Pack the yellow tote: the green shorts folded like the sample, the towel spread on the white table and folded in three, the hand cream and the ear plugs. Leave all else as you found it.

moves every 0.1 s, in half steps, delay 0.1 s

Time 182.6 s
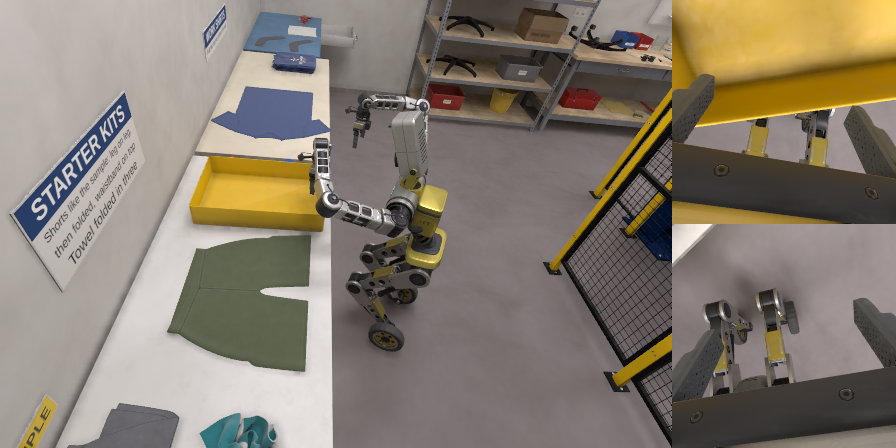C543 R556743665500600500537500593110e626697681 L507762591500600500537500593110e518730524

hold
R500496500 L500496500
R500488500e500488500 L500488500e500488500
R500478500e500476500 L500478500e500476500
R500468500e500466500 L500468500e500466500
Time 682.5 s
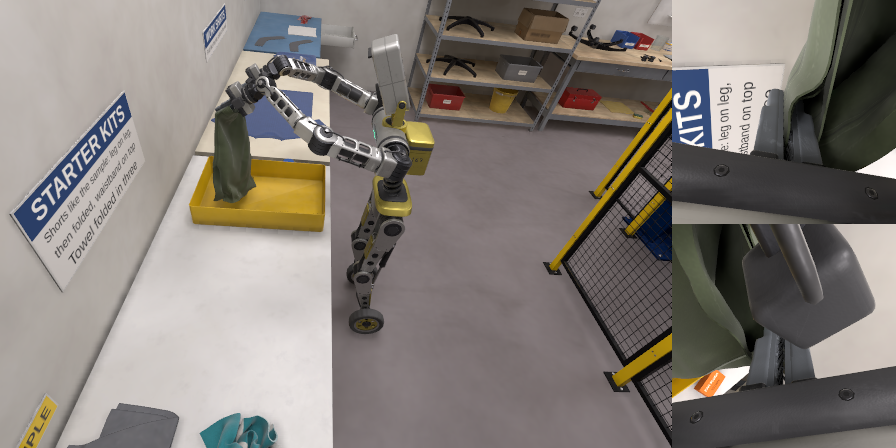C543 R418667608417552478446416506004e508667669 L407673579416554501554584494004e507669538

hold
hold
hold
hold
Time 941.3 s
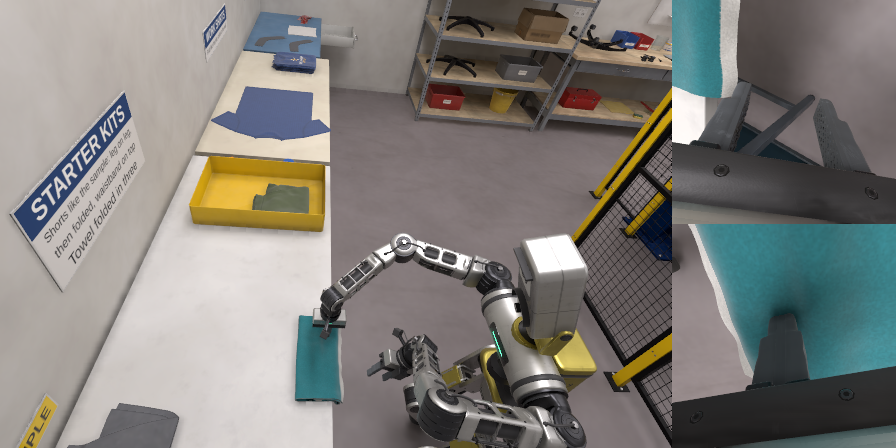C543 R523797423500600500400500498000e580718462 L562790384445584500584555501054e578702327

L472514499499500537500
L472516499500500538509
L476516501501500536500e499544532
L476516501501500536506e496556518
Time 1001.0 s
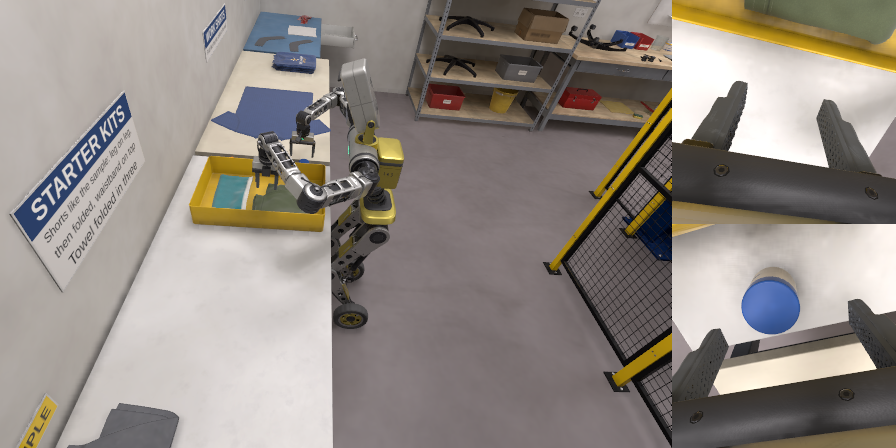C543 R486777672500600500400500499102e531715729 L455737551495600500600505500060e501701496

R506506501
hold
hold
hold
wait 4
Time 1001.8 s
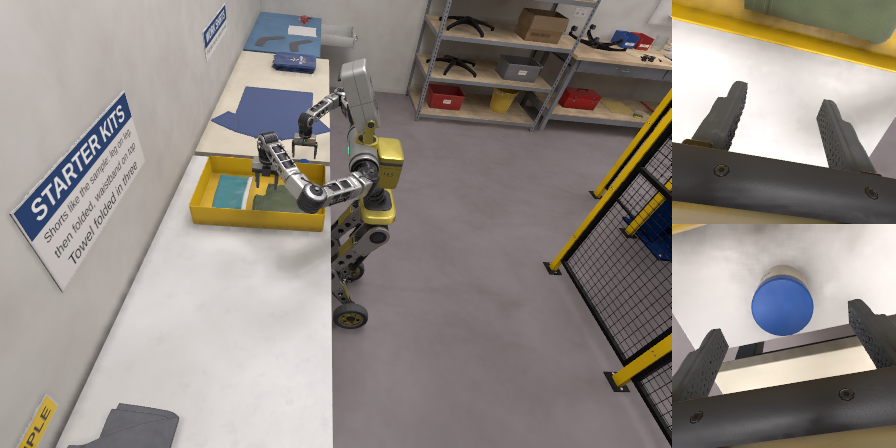C543 R488778672500600500400500499102e532715729 L455737551495600500600505500060e501701496

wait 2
R500504500
R501510498
R501512498
R500512500
R502512501
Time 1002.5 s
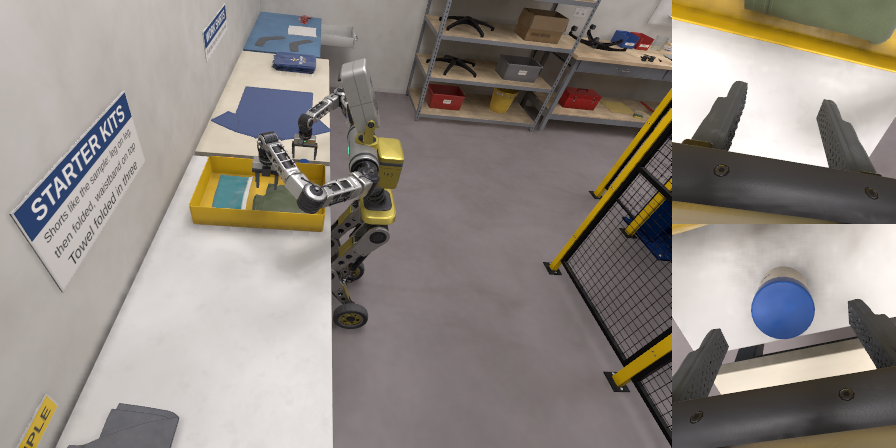C543 R488780672500600500400500499102e532715729 L455737551495600500600505500060e501701496

R503512499
R501512498
R500512500
R500512500
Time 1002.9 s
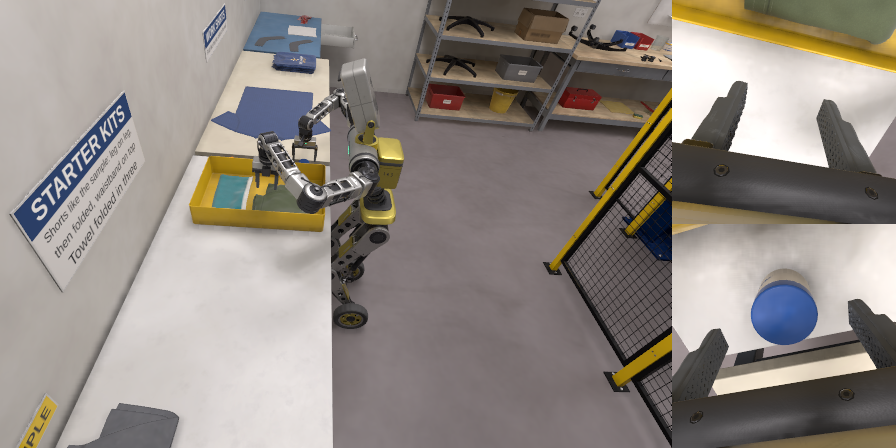C543 R488782672500600500400500499102e531716729 L455737551495600500600505500060e501701496

R500510500
R500510500
R500512500
R500512500
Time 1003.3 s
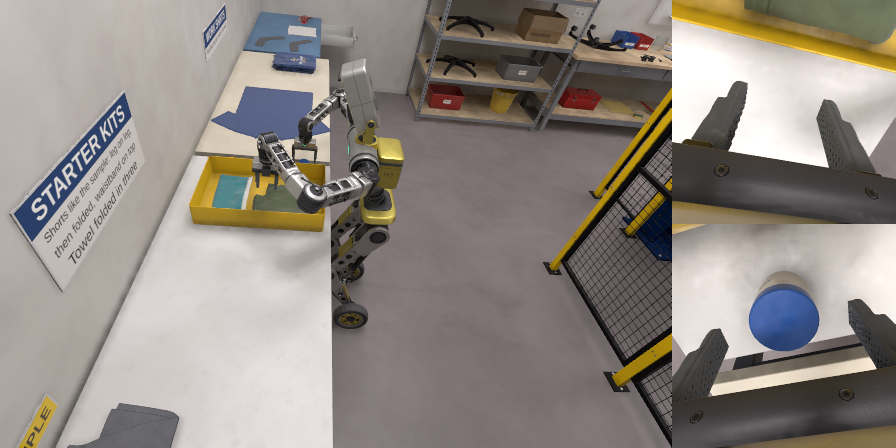C543 R488785672500600500400500499102e531717729 L455737551495600500600505500060e501701496

R500512500
R500512500
R500512500
R500510500
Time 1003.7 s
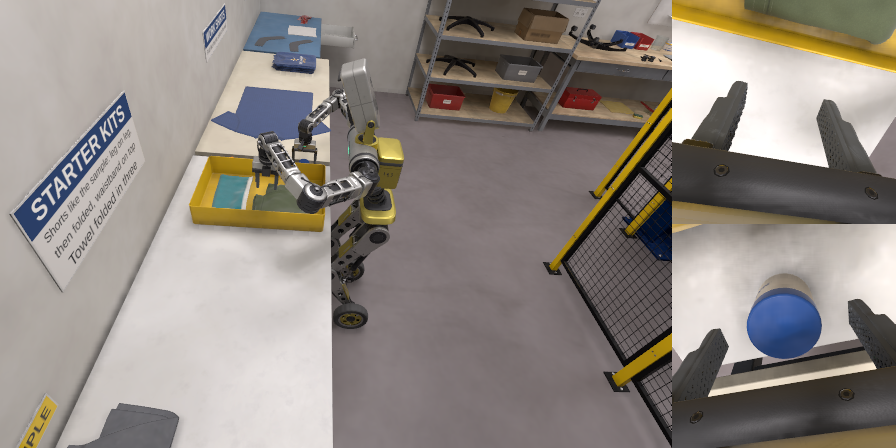C543 R488787672500600500400500499102e531717729 L455737551495600500600505500060e501701496

R500510500
R500512500
R500512500
R500512500
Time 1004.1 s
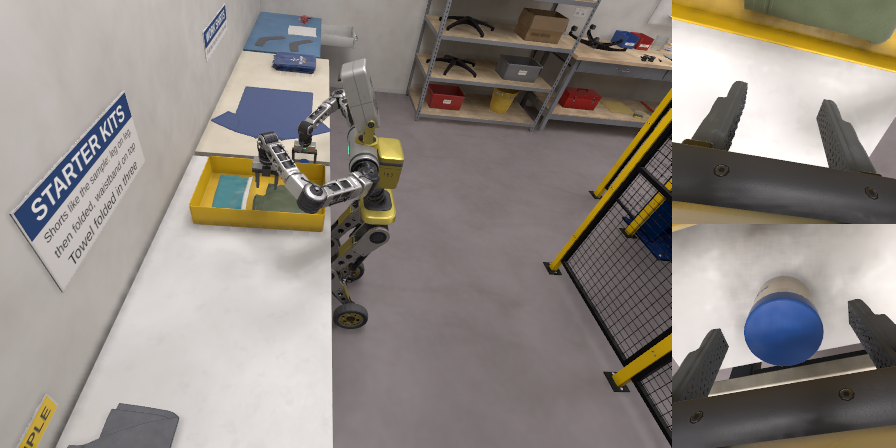C543 R488790672500600500400500499102e530718729 L455737551495600500600505500060e501701496

R500512500
R500512500
R500512500
R500508500
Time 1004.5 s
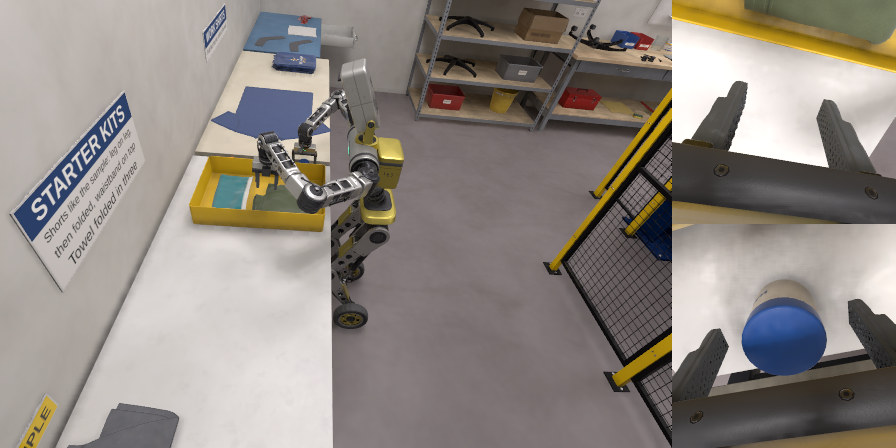C543 R488792672500600500400500499102e529719728 L455737551495600500600505500060e501701496

hold
hold
R500500500501500498494
hold
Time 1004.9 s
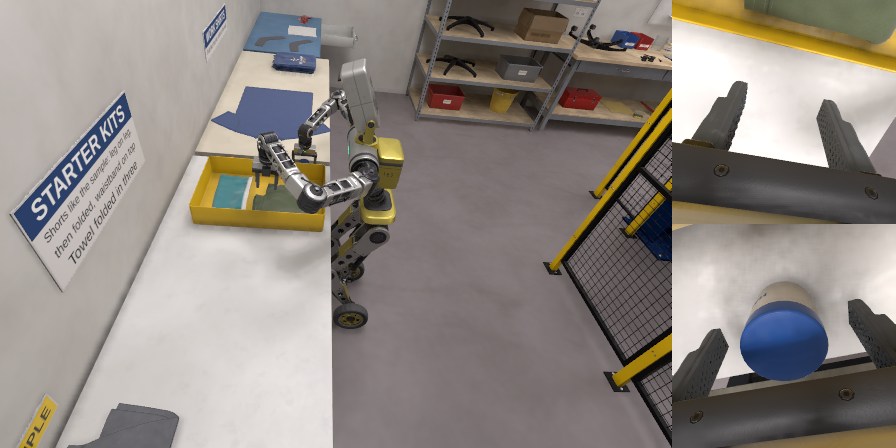C543 R488793672500600500400500499100e529719728 L455737551495600500600505500060e501701496

R500500500
R500500500499500502494
hold
R500500500500500500494
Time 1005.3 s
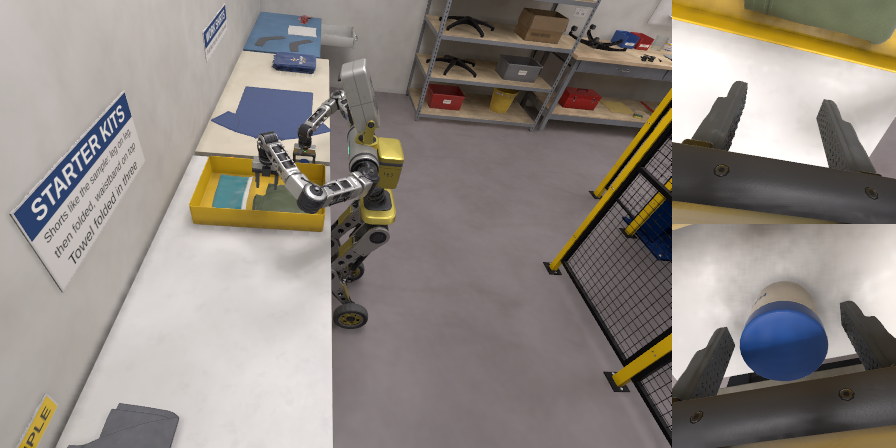C543 R488793672500600500400500499090e529719728 L455737551495600500600505500060e501701496

hold
R500500500500500500494
hold
R500500500500500500494
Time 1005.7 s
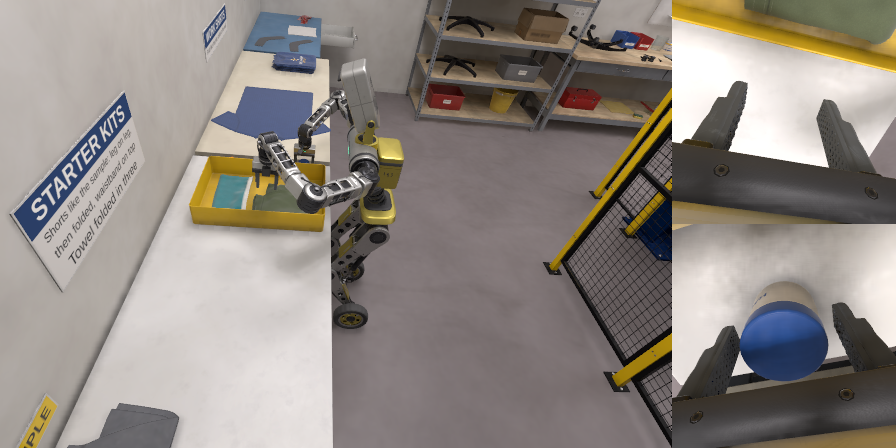C543 R488793672500600500400500499078e529719728 L455737551495600500600505500060e501701496

hold
R500500500500500500493
hold
hold
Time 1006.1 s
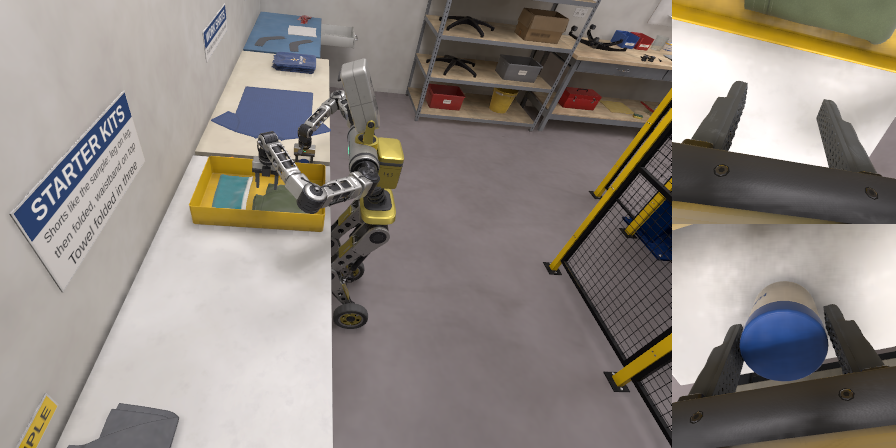C543 R488793672500600500400500499065e529719728 L455737551495600500600505500060e501701496

R500500500500500500494
hold
R500500500500500500494
hold
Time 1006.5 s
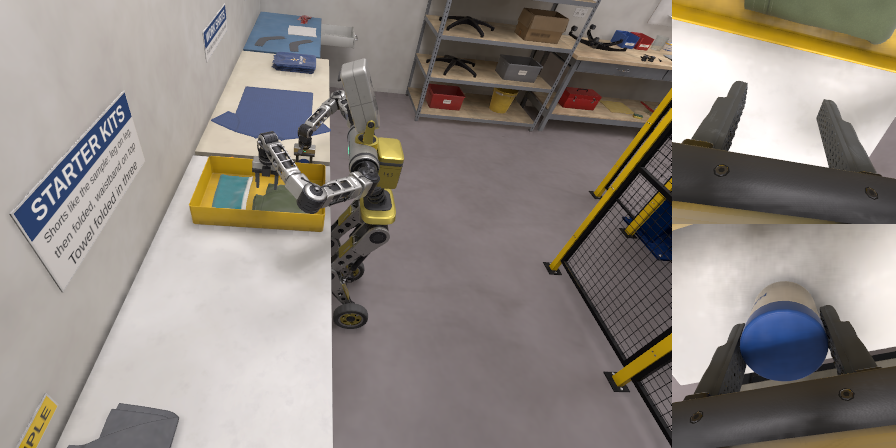C543 R488793672500600500400500499057e529719728 L455737551495600500600505500060e501701496

hold
hold
R500486500500500500494
R500470500
R500460500
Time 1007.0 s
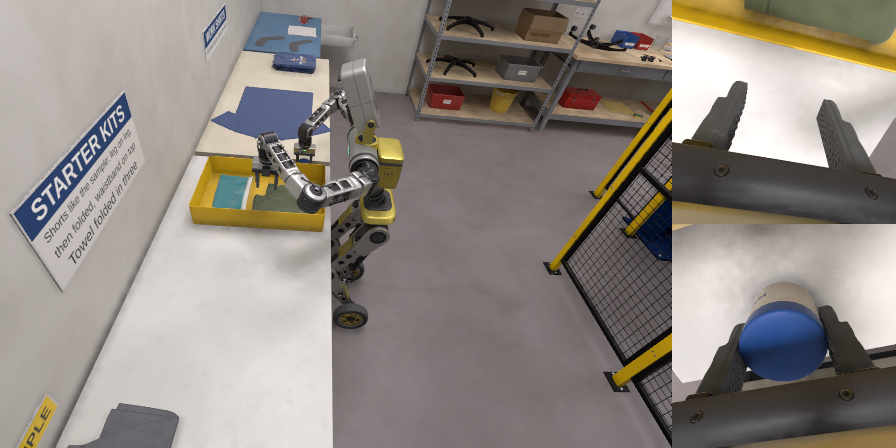C543 R488790672500600500400500499057e530718729 L455737551495600500600505500060e501701496

R502458501
R501454498
R501452498
R501448498
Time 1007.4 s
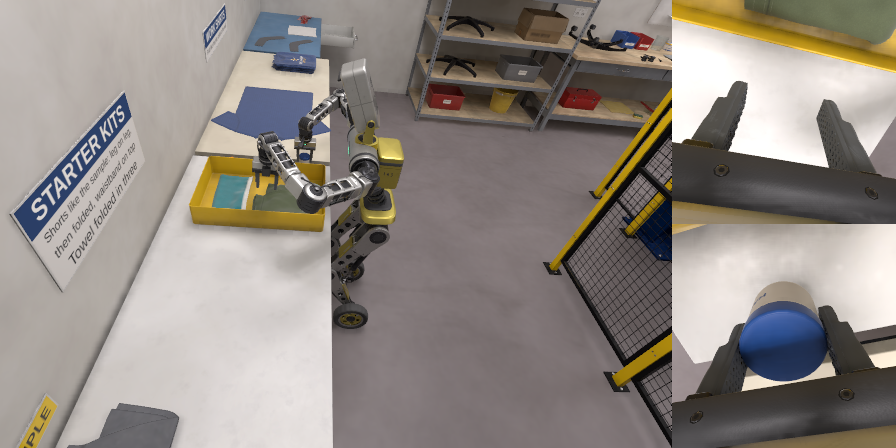C543 R489781672500600500400500499057e532716729 L455737551495600500600505500060e501701496

R501444498
R501438494
R501438491
R503444488e488478493
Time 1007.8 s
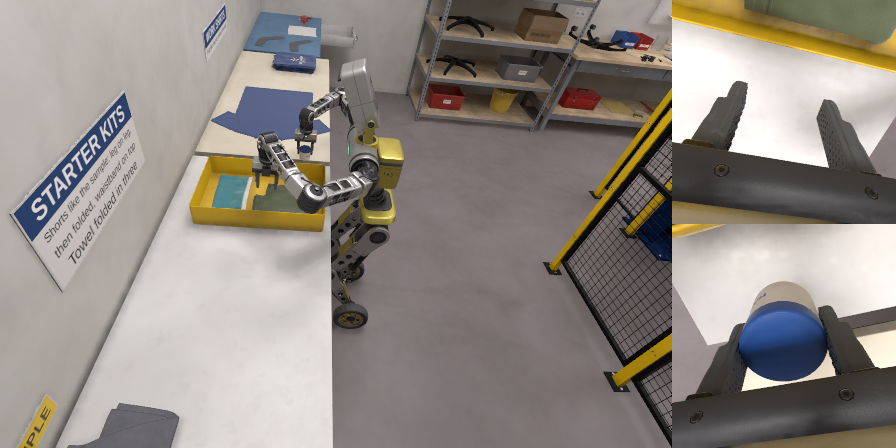C543 R489768671500600500400500499057e532713729 L455737551495600500600505500060e501701496

R503452483
R504458470
R507466455
R508474444
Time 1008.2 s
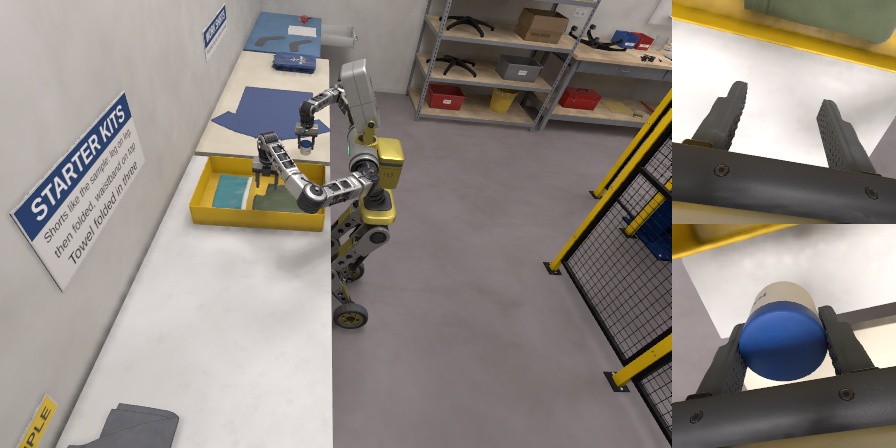C543 R490759665500600500400500499057e526709727 L455737551495600500600505500060e501701496

R510482438
R509492435500500500500
R510502438
R509510440
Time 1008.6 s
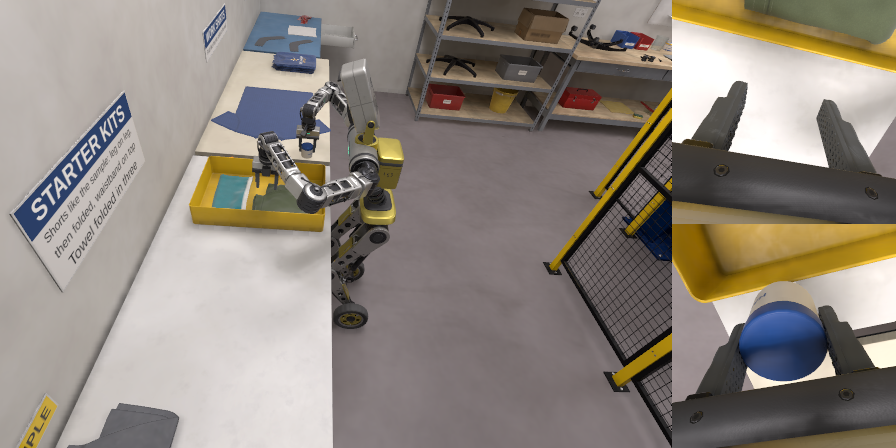C543 R492757651500600501400500500057e514705720 L455737551495600500600505500060e501701496

R508516444
R507520455e459492468
R505522465
R503526476
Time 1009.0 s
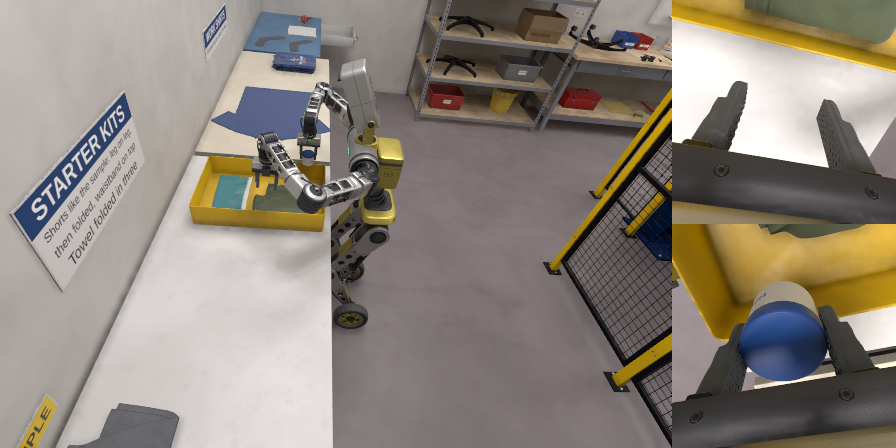C543 R494761641500600500400500500057e505704713 L455737551495600500600505500060e501701496

R503534483
R502538489
R501536494
R502522497
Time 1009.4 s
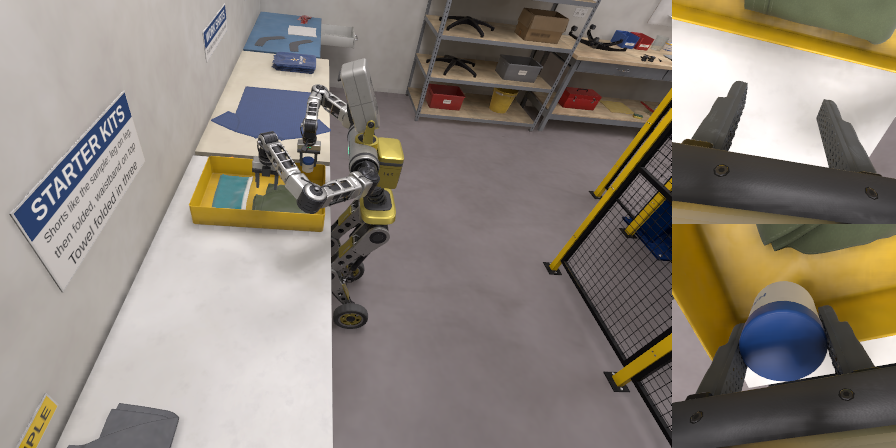C543 R495769639501600500400501500057e501707710 L455737551495600500600505500060e501701496

hold
hold
hold
hold
R502514504
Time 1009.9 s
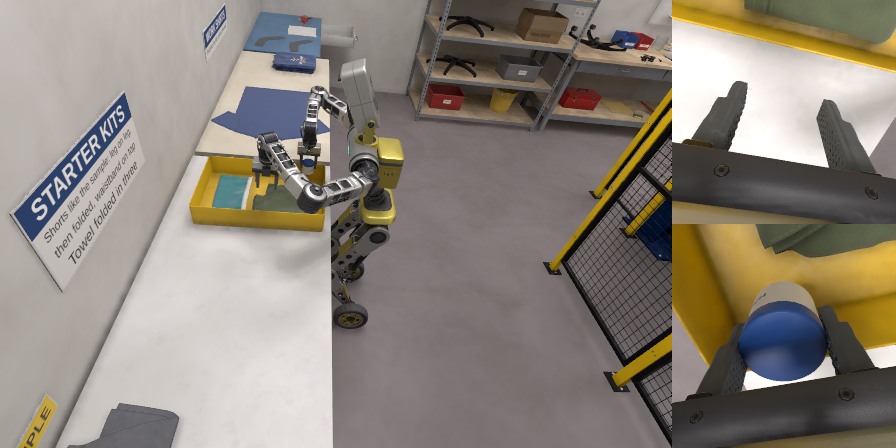C543 R495770638500600500400500499057e501708710 L455737551495600500600505500060e501701496

R506530506
R506544506
R505548503501500503500
R505552503
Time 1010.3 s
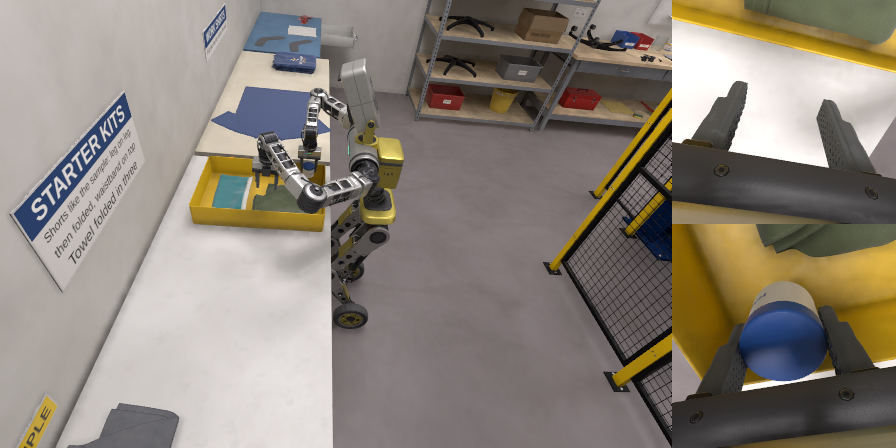C543 R496778640500600500400500500057e501712711 L455737551495600500600505500060e501701496

R503550502e497522498
R502546501e495516497
R500538500
R500522500
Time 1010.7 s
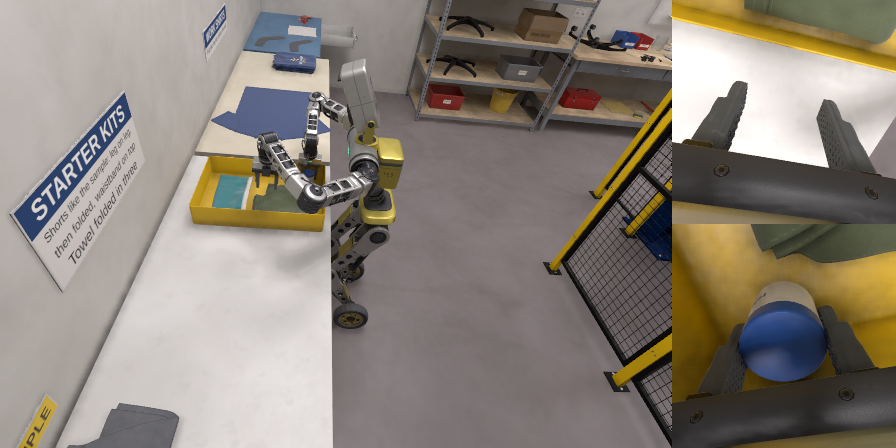C543 R496788640499600500400499499057e500717710 L455737551495600500600505500060e501701496

hold
L500500500
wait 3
R500498500
hold
hold
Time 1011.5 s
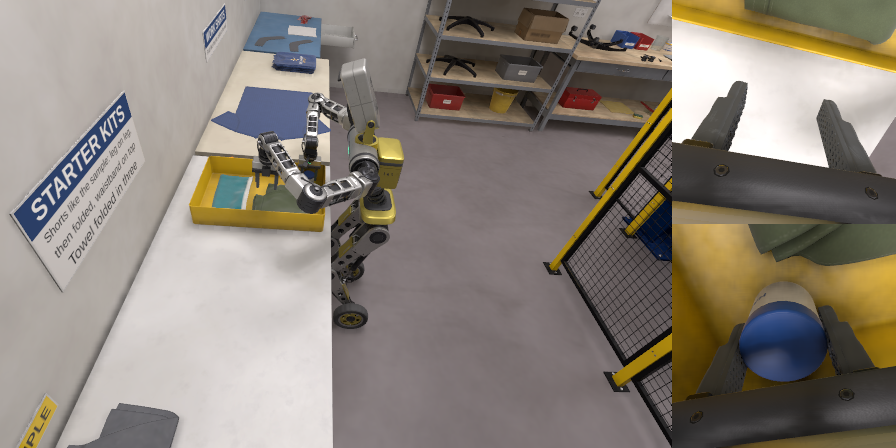C543 R496789640499600500400499499057e500717710 L455737551495600500600505500060e501701496

hold
R500502500
R500506500499500497500
R500510500
R500510500
R500510500
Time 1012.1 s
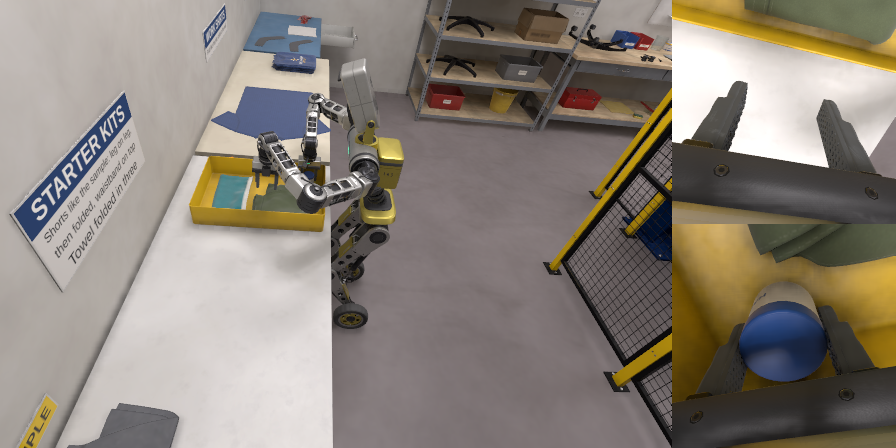C543 R496791640501600500400501499057e500718710 L455737551495600500600505500060e501701496

R500508500
R500508500
R500508500
R500500500
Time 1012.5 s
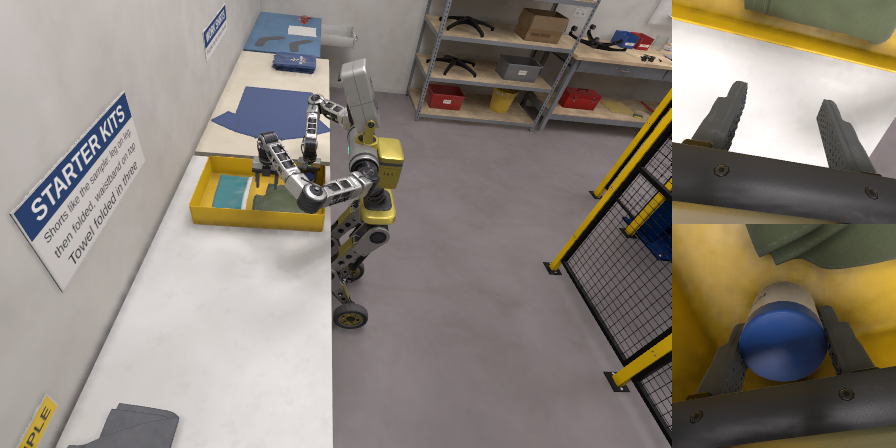C543 R496792640500600500400500499057e500719710 L455737551495600500600505500060e501701496

hold
hold
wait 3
R500500500500500500533
R500498500
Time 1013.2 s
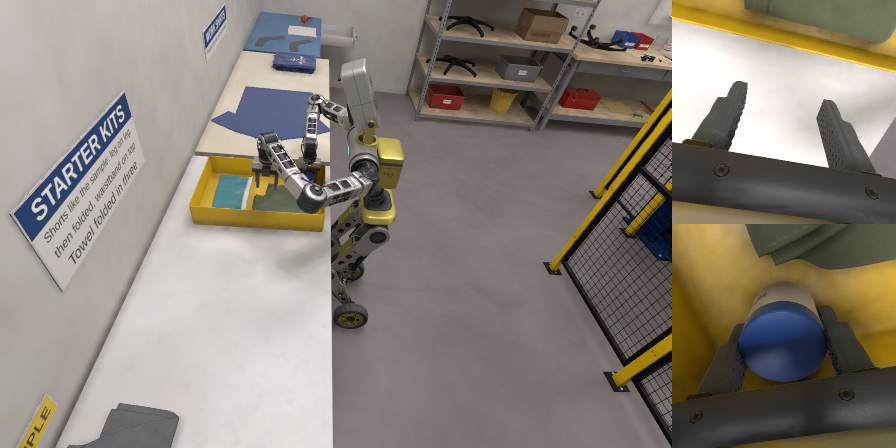C543 R496792640500600500400500499065e500719710 L455737551495600500600505500060e501701496

R500488500
R500476500
R500466500499500502500
R500462500
